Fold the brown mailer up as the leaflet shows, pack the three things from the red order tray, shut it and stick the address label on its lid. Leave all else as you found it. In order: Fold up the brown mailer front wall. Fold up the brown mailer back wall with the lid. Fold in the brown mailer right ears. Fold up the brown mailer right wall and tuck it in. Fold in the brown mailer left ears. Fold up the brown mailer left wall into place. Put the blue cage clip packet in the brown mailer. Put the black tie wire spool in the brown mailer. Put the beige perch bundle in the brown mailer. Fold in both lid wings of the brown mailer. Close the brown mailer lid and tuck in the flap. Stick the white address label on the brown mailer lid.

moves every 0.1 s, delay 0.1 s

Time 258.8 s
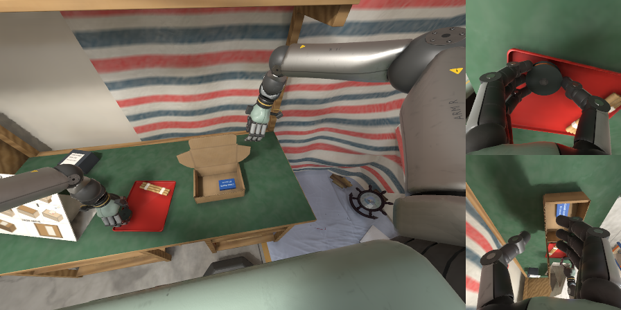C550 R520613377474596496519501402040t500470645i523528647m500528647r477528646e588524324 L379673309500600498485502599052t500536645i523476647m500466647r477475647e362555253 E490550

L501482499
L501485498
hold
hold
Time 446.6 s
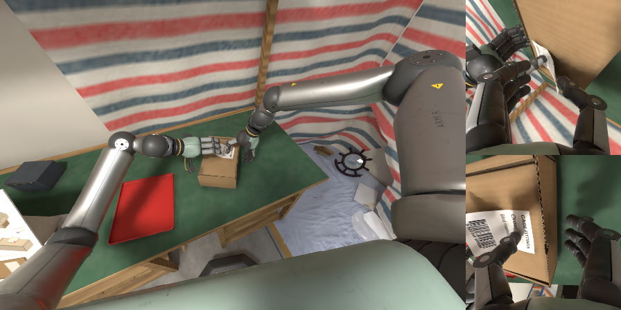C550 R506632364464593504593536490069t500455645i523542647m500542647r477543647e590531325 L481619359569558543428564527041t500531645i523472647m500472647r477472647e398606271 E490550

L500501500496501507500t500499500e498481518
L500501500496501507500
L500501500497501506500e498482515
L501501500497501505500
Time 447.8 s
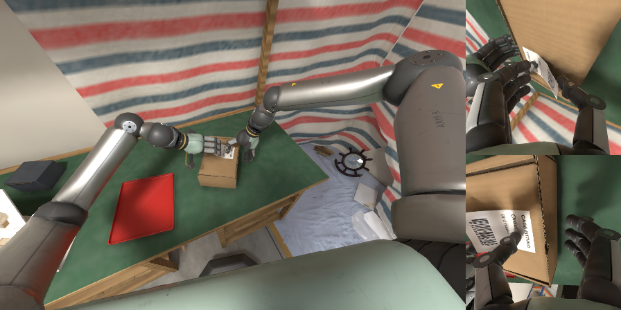C550 R506632364464593504593536490069t500455645i523542647m500542647r477543647e590532325 L479621359561571537420556524040t500530645i523472647m500472647r477472647e394595279 E490550

Rt500503500 L493500497
L492499496e490492497
L492499495
L493499494
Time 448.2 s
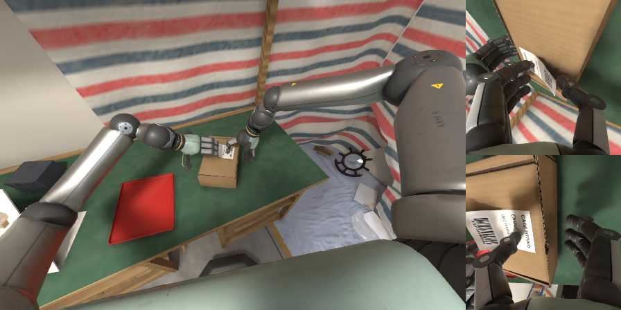C550 R506632364464593504593536490069t500455645i523542647m500542647r477543647e590532325 L476621358560571537420556524040t500530645i523472647m500472647r477472647e390592277 E490550

L494500492
L495499490
L497499490
L498499493
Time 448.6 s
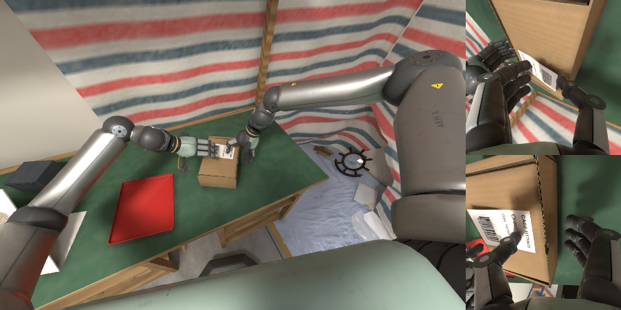C550 R506632364464593504593536490069t500455645i523542647m500542647r477543647e590532325 L474621355561571537421556524040t500530645i523472647m500472647r477472647e387593274 E490550

hold
hold
hold
hold
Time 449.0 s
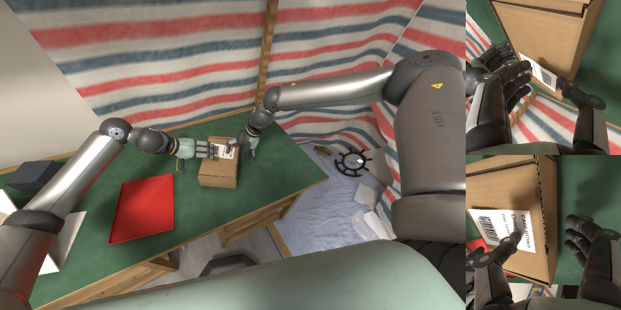C550 R506632364465593504593536490069t500455645i523542647m500542647r477543647e590532325 L474621354561571537421556524040t500530645i523472647m500472647r477472647e387593273 E490550

R501500498499500497500 L501500495
R501496498499500496500 L501500491
R500494499500500496500t500504500 L501500488
R499491500500500496500 L502499487
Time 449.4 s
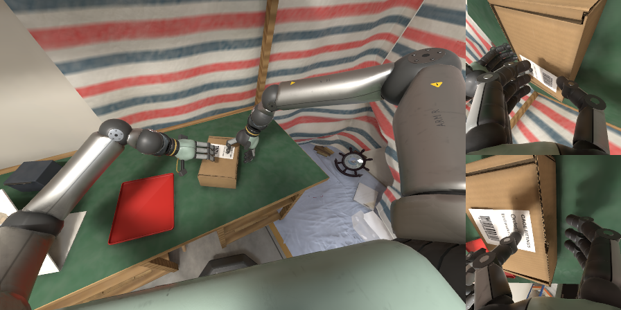C550 R507631364467594503594533490068t500456645i523542647m500542647r477543647e588530325 L474621351561571537421556524040t500530645i523472647m500472647r477472647e386593271 E490550

R499489500499500493500t500500501 L504500487
R497489501499500490500t500498500 L506501488
R495489501499500489500 L507503490
R493490501499500490500t500498500 L506504492
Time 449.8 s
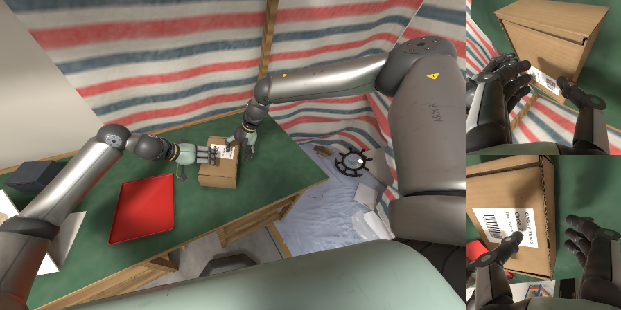C550 R506627364478598503597522489067t500457645i523542647m500542647r477543647e579525327 L476622346561571537421556524040t500530645i523472647m500472647r477472647e385595269 E490550

R492491502499500491500 L505504495
R490493502499500493500t500499500e467491502 L503504497
R486494502499500494500 L502505497e499500500
R484496502500500495500 L501506497
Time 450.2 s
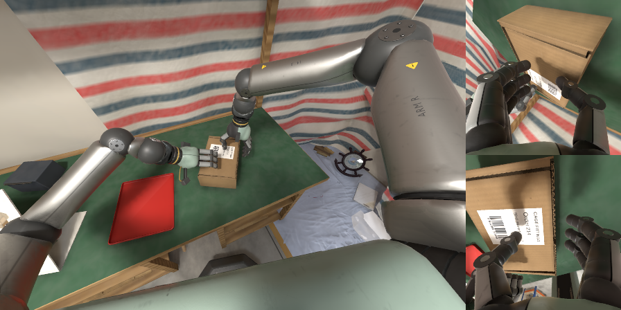C550 R502624366490599501599510489069t500456645i523542647m500542647r477543647e566521327 L478623345561570537421556524038t500528644i523472647m500472647r477472647e385595269 E490550

R484498502500500497500 L501506498
R485500501500500498500 L501506498t500504501
R487502501 L502506497t500506502
R488503500
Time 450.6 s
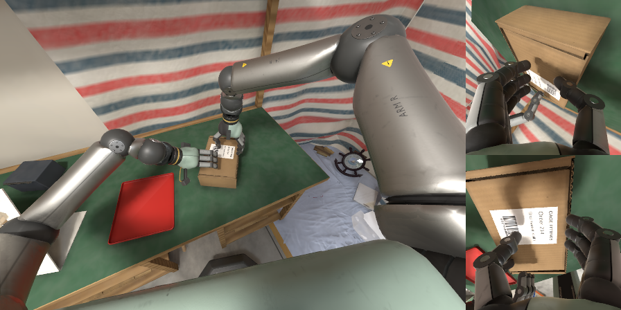C550 R495623366495600501599505489069t500456645i523542647m500542647r477543647e556521328 L477624345560570538420556524036t500525644i523472647m500472647r477472647e385595269 E490550

R492504500 Lt500508502
R495504500
R497505500 Lt500509503
R498505499 Lt500510503
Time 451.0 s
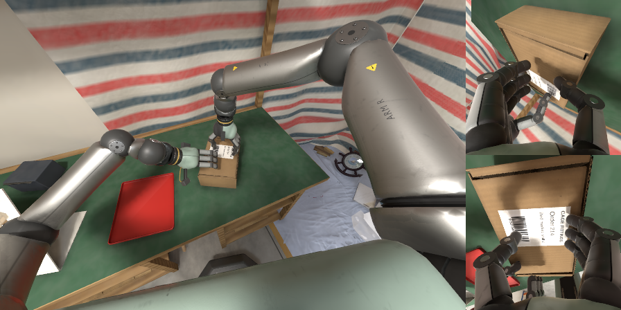C550 R492625367495600501599505489069t500456645i523542647m500542647r477543647e553523328 L477624345560570538420555524036t500526644i523472647m500472647r477472647e385595269 E490550

R499504499 Lt500511503
R500503500
Lt500512502
hold
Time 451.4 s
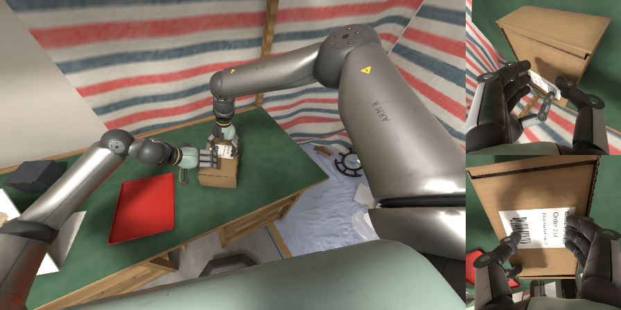C550 R491627367495600501599505489069t500456645i523543647m500543647r477543646e552524329 L477623345560570538420555524037t500527645i523472647m500472647r477472647e385595269 E490550

Lt500512502
Lt500513502
Rm500501500
R500502501 L501505498t500514502
R499502502i500501500 L501504498
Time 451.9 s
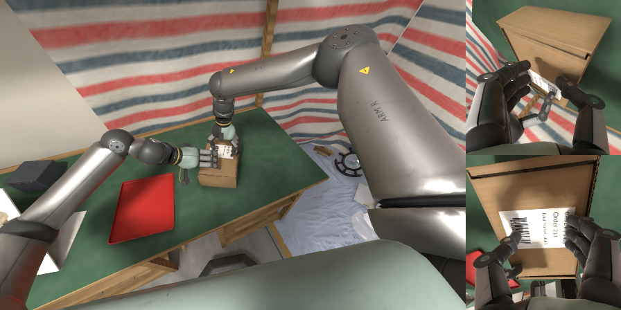C550 R491627367495600501599505489070t500456645i523543647m500543646r477543646e552524329 L478623345561570538420556524038t500528644i523472647m500472647r477472647e385595269 E490550

R497502502 Lt500514502
R496502500
R494502500r500498500
R492502500i500499500m500499500
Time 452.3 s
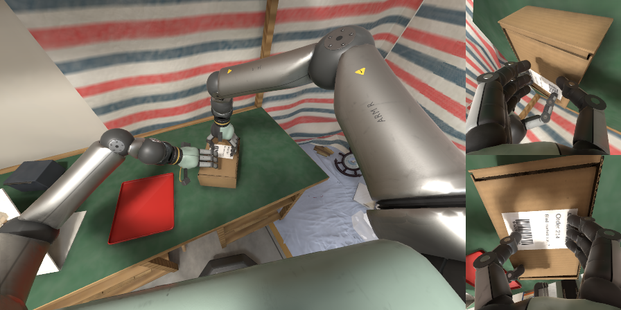C550 R489627368496600501599504489071t500456645i523544646m500545646r477545646e549524328 L478623345561570537421556524040t500530645i523472647m500472647r477472647e385595269 E490550

R491502501m500498500
R491502500r500496501
R490502500i500498501
R490502501i500497501m500497501
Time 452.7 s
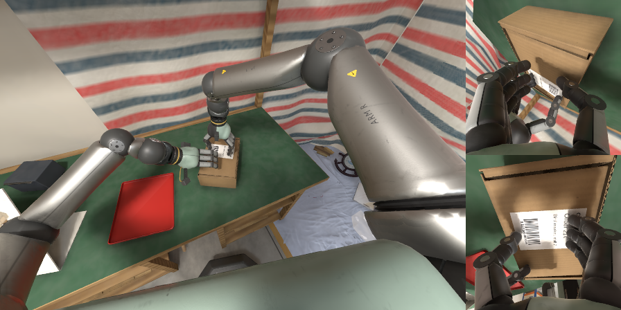C550 R485627368496600501599504489070t500456645i523544647m500544646r477546647e546525328 L478623345561570538421556524040t500530645i523472647m500472647r477472647e385595269 E490550

R491502501i500497500m500499500r500494500
R492502500r500494500
R492502499 Lt500512502
R491502499i500497500r500495500 Lt500511502
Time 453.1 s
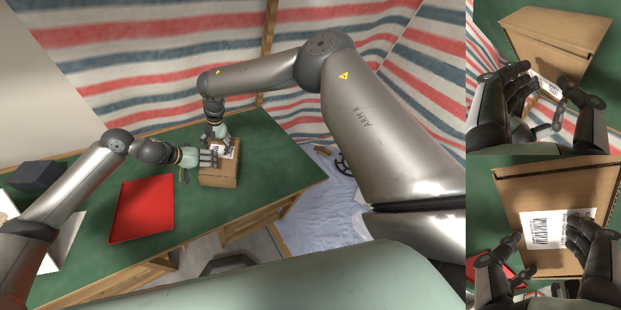C550 R482627369496600501599504489070t500456645i523543647m500543646r477544647e542526328 L478623345561570538421556524040t500530645i523472647m500472647r477472647e385595269 E490550

R491502500
R492503500
R492503500i500499500
R492503500 Lt500510502
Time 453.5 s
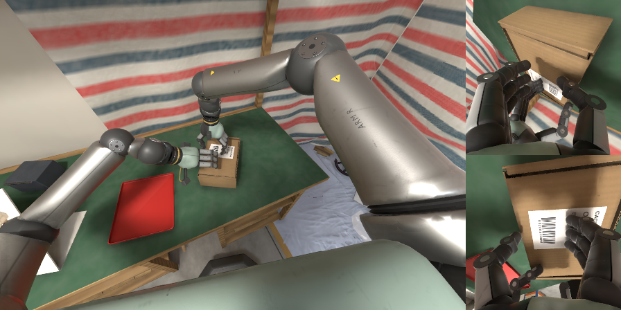C550 R478626369496600501599504489070t500456645i523542647m500543646r477543646e539526327 L478623345561570538421556524040t500530645i523472647m500472647r477472647e385595269 E490550

R492503500
R492503500
R492503500 Lt500509502
R492503501
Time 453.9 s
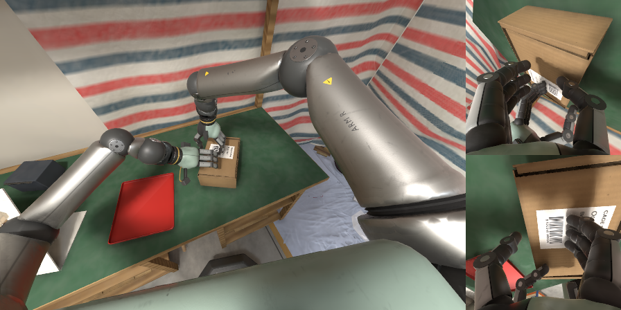C550 R475626369496600501599504489070t500456645i523543646m500543646r477543646e535527326 L478623345561570538420556524040t500530645i523472647m500472647r477472647e385595269 E490550

R491503500m500499501
R491503500r500497501
R491503500
R491503500i500500501 Lt500508501
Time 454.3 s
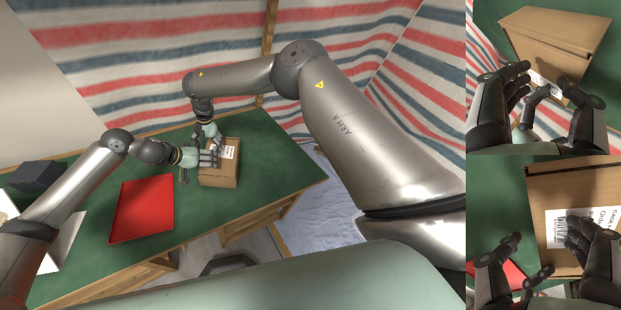C550 R472626370496600501599504489073t500456645i523542647m500547647r477543647e531528325 L478623345560570538420556524040t500530645i523472647m500472647r477472647e385595269 E490550

R491504501i500501500m500495500
R491504501m500495500
R491505500m500495500r500495500
R492504500m500495500r500494500
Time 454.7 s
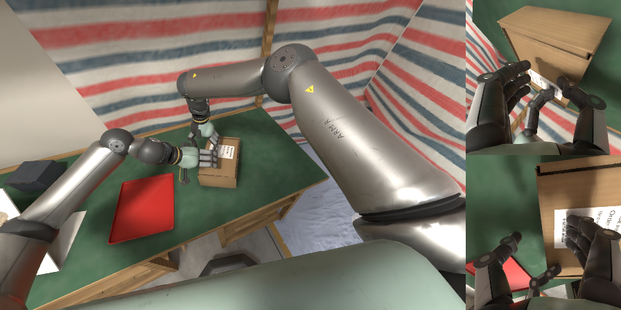C550 R469626370496600500599504489071t500456645i523543647m500544647r477545647e527530324 L478623345560570538420555524040t500530644i523472647m500472647r477472647e385595269 E490550

R492504500r500493500
R493504500r500493500
R494504499 Lt500507502
R495504499
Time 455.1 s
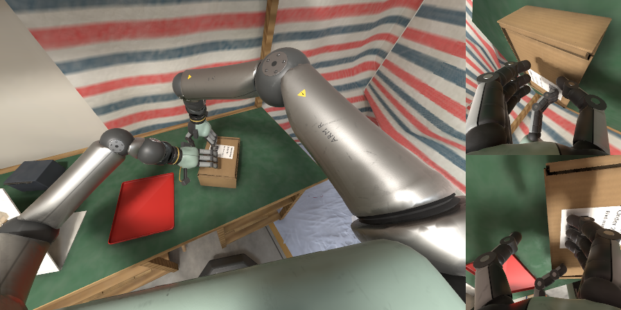C550 R466626371496600501599504489070t500456645i523543647m500544647r477542647e524530323 L477623345560570538420555524040t500530644i523472647m500472647r477472647e385595269 E490550

Rm500495500
hold
hold
R499501499 L502503499
R499498499 L502501498
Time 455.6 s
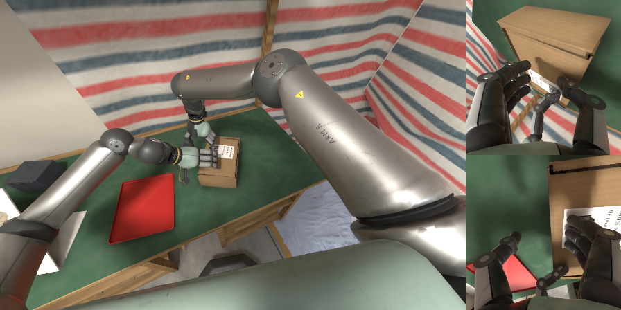C550 R466626371496600501599504489068t500456645i523543646m500542646r477542647e524531323 L477623345560570538420555524040t500530645i523472647m500472647r477472647e385595270 E490550

R500494500m500498500 L502497498t500506501
R502489500m500501500r500499500 L501494498
R505485499500500502500m500503500r500503500 L500489497
R508482499r500504500 L499485496t500499500
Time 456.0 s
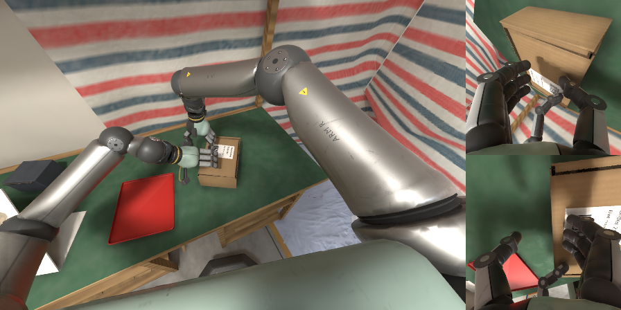C550 R466623370495600500599505489066t500456645i523543647m500540647r477539647e527527323 L478621344561571537421556524044t500534646i523472647m500472647r477472647e385593270 E490550

R512480499m500503500r500504500 L499484495t500496499e495486504
R515480499500500501500 L499483495t500495499e491481504
R518482500500500502500 L501483493
R520483500500500502500 L503483491e494484504
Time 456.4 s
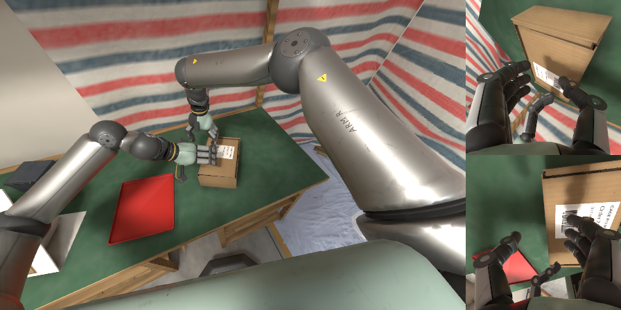C550 R471615371493600501599507489069t500455645i523543647m500543647r477542647e535521324 L477614342561570537421556524042t500531645i523472647m500472647r477472647e382588271 E490550

R523483500 L503482489e492481503
R526484500500500501500 L504483488
R528485500500500502500 L503490491
R529487499
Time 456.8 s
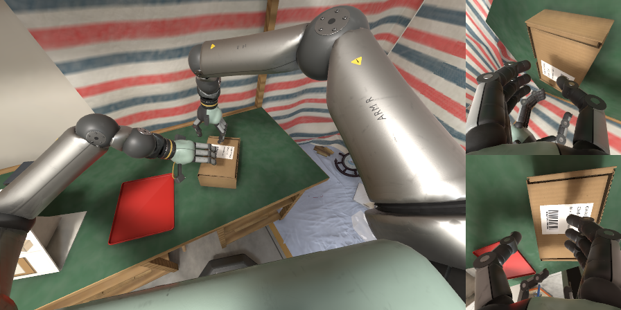C550 R480609371491600501599509489069t500455645i523543647m500543647r477543647e547516325 L478608338561570537421556524040t500530645i523472647m500472647r477472647e379582272 E490550

R520491499
hold
R500499499500500500500
hold
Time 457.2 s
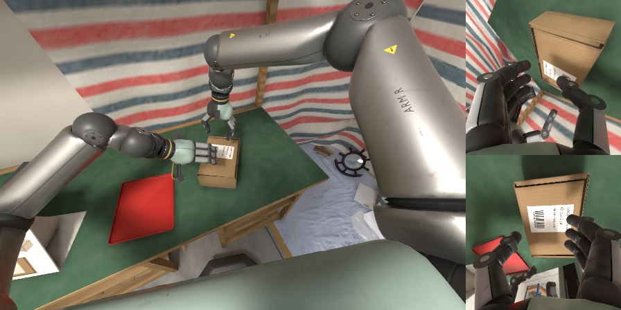C550 R486606371490599501599510489069t500455645i523543647m500543647r477543647e552514325 L478607338561570537421556524040t500530645i523472647m500472647r477472647e379582272 E490550

R503499498t500498500i500502500m500502500r500502500 L501498498t500501500i500498500m500498500r500498500
R513496497t500495500i500505500m500505500r500506500 L504490495500498499500t500505500i500494500m500494500r500495500
R523492497t500491500i500508500m500509500r500509500 L506482492501496498500t500508500i500491500m500491500r500492500
R528490496t500491500i500508500m500509500r500508500 L506478489501495497500t500511500i500489500m500489500r500489500
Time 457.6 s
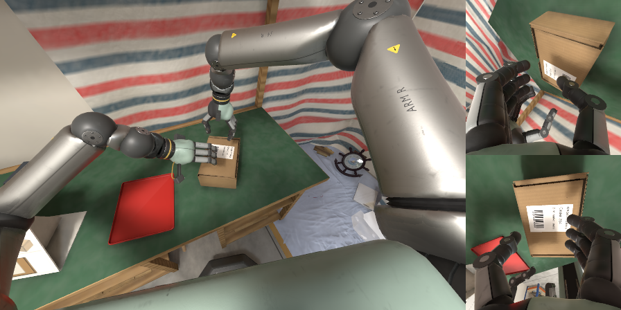C550 R490605371490599501599510489075t500453645i523546647m500546647r477546647e557512324 L479605337561570538421557522046t500532645i523469647m500469647r477469647e379581272 E490550

R529490496m500506500 L505477489501495497500t500512500i500489500m500489500r500488500e493485500
R529490497r500503500 L504479489501495497500t500513500i500488500m500488500r500488500e491480500
R529491497 L504479489500495497500i500491500r500491500
R529490497 L504479489500495497500
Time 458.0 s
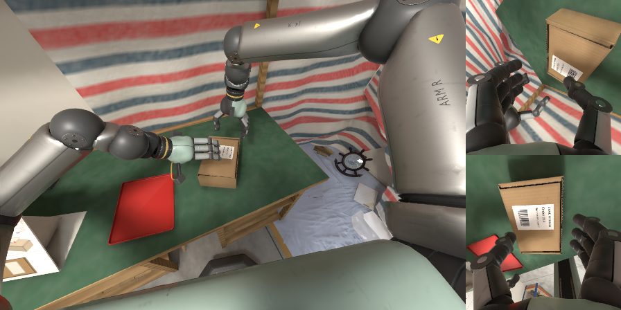C550 R502600370489599501599511489089t500446645i523552647m500553647r477552647e568509322 L480596332560567544422560517072t500545645i523456647m500456647r477456647e376574272 E490550

R528490497 L504479490501495497500
R528490497 L503488493
R528490496
R528490497 L501499499
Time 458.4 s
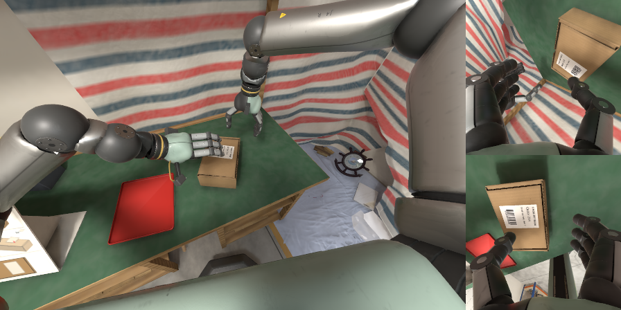C550 R514596369489599501599511489089t500446645i523552647m500553647r477553647e579507319 L482589329560564548423563513079t500549645i523452647m500453647r477452647e376572273 E490550

R526490498
R516493498
hold
R501500499
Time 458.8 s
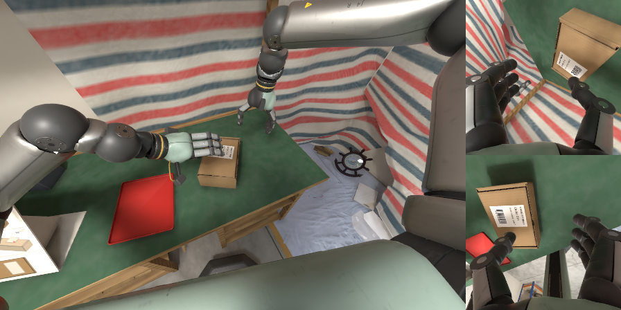C550 R522593368489599501599511489089t500446645i523552647m500553647r477553647e584506317 L482589329560564547423563513079t500549645i523452647m500453647r477452647e376572274 E490550

hold
hold
hold
hold
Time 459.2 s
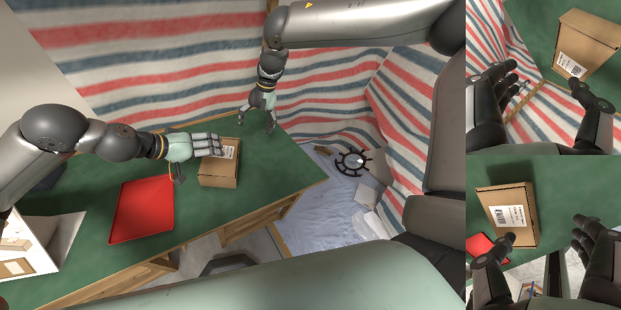C550 R523593369489599501599511489089t500446645i523552647m500553647r477553647e584506317 L482589329560564547423563513079t500549645i523452647m500453647r477452647e376572273 E490550

L501499499
R500499499
L501499499
hold
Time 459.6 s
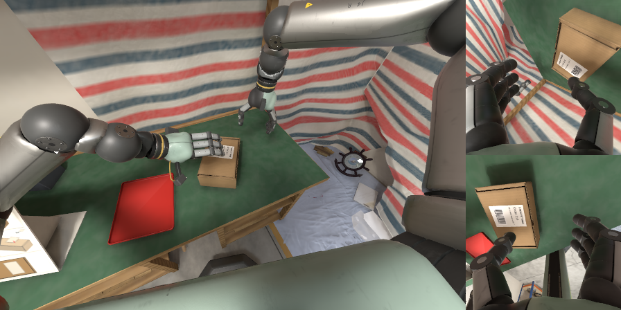C550 R522593369489599501599511489089t500446645i523552647m500553647r477553647e584506317 L482589329560564547423563513079t500549645i523452647m500453647r477452647e376572274 E490550

hold
hold
hold
hold
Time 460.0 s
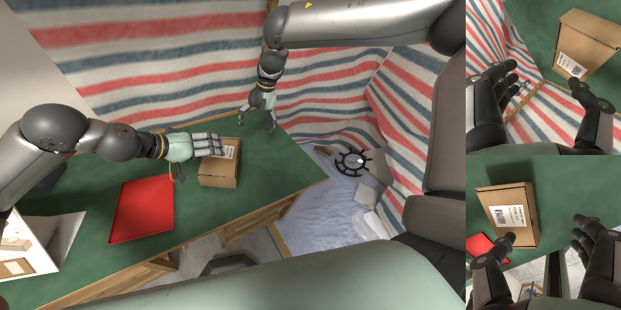C550 R522593369489599501599511489089t500446645i523552647m500553647r477553647e584506317 L482589329560564547423563513079t500549645i523452647m500453647r477452647e376572274 E490550

done
